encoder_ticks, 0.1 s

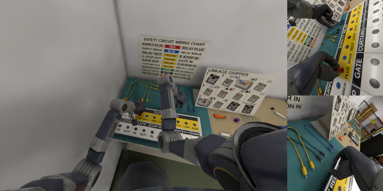R joints -19 31 27 80 -54 -109 81, 464 -319 106, -5 1 -100, -23 -97 0, 12, tips 15 28 124, 15 66 125, 7 44 74, -10 40 66, -22 39 59. L joints -7 19 -25 88 23 -69 -38, 459 -53 76, 15 4 -99, -38 92 -2, 4, tips 14 -35 125, 25 -55 126, 6 -54 126, -10 -43 56, -22 -42 51. Torso joints 702. Base. Head -11 52. Camera 107 -15 707, 61 -12 -78, -19 -98 0
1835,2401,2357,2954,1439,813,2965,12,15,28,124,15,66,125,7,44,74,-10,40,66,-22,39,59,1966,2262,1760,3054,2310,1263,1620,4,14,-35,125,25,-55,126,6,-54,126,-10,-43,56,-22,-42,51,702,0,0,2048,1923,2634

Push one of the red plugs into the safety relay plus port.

1834,2400,2357,2957,1439,812,2964,12,15,28,124,15,66,125,7,43,74,-10,40,66,-21,39,59,1966,2266,1760,3067,2311,1246,1627,8,14,-32,125,25,-57,126,7,-56,126,-11,-43,56,-21,-42,51,702,0,0,2048,1924,2633
